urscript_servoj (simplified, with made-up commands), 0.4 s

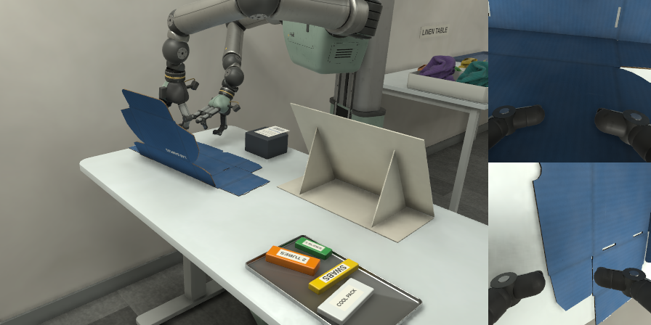R joints 48 75 -100 135 -9 -44 77, 388 -208 809, 51 26 -82, 73 38 57, 40, tips 0 -30 129, 23 100 131, 0 28 131, -23 100 132. L joints 101 18 -111 88 -67 10 99, 573 55 930, 5 -9 -99, -46 88 -10, 41, tips 0 30 129, 23 -99 132, 0 -28 130, -23 -101 130. Torso joints 744. Base. Camera 822 1363 1361, -32 -87 -38, -94 34 2
right: servoj([0.8445, 1.3067, -1.7373, 2.3629, -0.1547, -0.7732, 1.3500])
right: rq_move(175)
right: set_thumb([0.000, -0.030, 0.129])
right: set_index([0.023, 0.100, 0.131])
right: set_middle([0.000, 0.028, 0.131])
right: set_ring([-0.023, 0.100, 0.132])
left: servoj([1.7692, 0.3138, -1.9405, 1.5381, -1.1631, 0.1820, 1.7224])
left: rq_move(173)
left: set_thumb([0.000, 0.030, 0.129])
left: set_index([0.023, -0.099, 0.132])
left: set_middle([0.000, -0.028, 0.130])
left: set_ring([-0.023, -0.101, 0.130])
set_torso([0.744])
set_base([0.000, 0.000, 0.0000])

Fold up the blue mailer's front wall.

right: servoj([0.8204, 1.2700, -1.7449, 2.3168, -0.1101, -0.7674, 1.3179])
right: set_thumb([0.000, -0.029, 0.129])
right: set_index([0.023, 0.103, 0.128])
right: set_middle([0.000, 0.029, 0.130])
right: set_ring([-0.023, 0.103, 0.128])
left: servoj([1.7601, 0.2994, -1.9880, 1.4483, -1.1249, 0.2116, 1.6557])
left: rq_move(172)
left: set_index([0.023, -0.103, 0.128])
left: set_middle([0.000, -0.028, 0.131])
left: set_ring([-0.023, -0.103, 0.128])
set_base([0.000, 0.000, -0.0002])
